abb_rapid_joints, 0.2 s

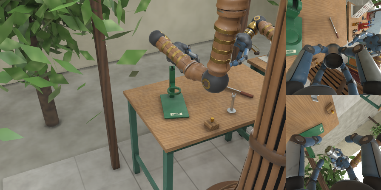R joints -7 -10 23 110 61 -110 -93, 432 -141 1115, -3 82 -57, -5 57 82, 109, tips 0 -65 179, 65 0 179, 0 64 179, -64 0 179. L joints -16 0 18 103 49 -106 130, 512 52 1110, -9 -74 -67, 53 -61 59, 54, tips 0 36 179, 37 0 179, 0 -37 180, -37 0 179. Torso joints 713. Base. Camera -641 1019 1854, 74 -41 -54, -51 -86 -4
T_ROB_R: MoveAbsJ [-7.1,-10.4,23.2,109.8,60.8,-109.8,-93.1], vmax, fine, tool0;
T_ROB_R: g_MoveTo 109.2;
T_ROB_R: Set_thumb [0.0,-64.5,178.9];
T_ROB_R: Set_index [64.9,-0.3,179.1];
T_ROB_R: Set_middle [-0.1,64.3,178.9];
T_ROB_R: Set_ring [-64.1,0.0,178.6];
T_ROB_L: MoveAbsJ [-15.7,0.4,18.2,103.3,49.4,-106.2,130.5], vmax, fine, tool0;
T_ROB_L: g_MoveTo 54.0;
T_ROB_L: Set_thumb [0.0,36.3,179.1];
T_ROB_L: Set_index [36.9,-0.3,178.9];
T_ROB_L: Set_middle [0.0,-37.4,179.5];
T_ROB_L: Set_ring [-36.9,0.1,178.7];
Set_torso [713.0];
Set_base [0.0,0.0,0.0];

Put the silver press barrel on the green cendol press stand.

T_ROB_R: MoveAbsJ [-8.4,-11.4,22.4,112.9,55.8,-109.6,-92.2], vmax, fine, tool0;
T_ROB_R: g_MoveTo 109.8;
T_ROB_R: Set_thumb [0.0,-64.8,178.9];
T_ROB_R: Set_index [65.2,-0.3,179.2];
T_ROB_R: Set_middle [-0.1,64.6,179.0];
T_ROB_R: Set_ring [-64.7,0.2,178.6];
T_ROB_L: MoveAbsJ [-16.6,1.5,17.0,104.5,42.6,-107.8,130.4], vmax, fine, tool0;
T_ROB_L: g_MoveTo 38.9;
T_ROB_L: Set_thumb [0.0,28.0,176.1];
T_ROB_L: Set_index [26.6,-0.1,174.9];
T_ROB_L: Set_middle [-0.5,-25.1,175.3];
T_ROB_L: Set_ring [-26.8,0.0,174.6];
Set_base [0.2,-0.1,0.0];
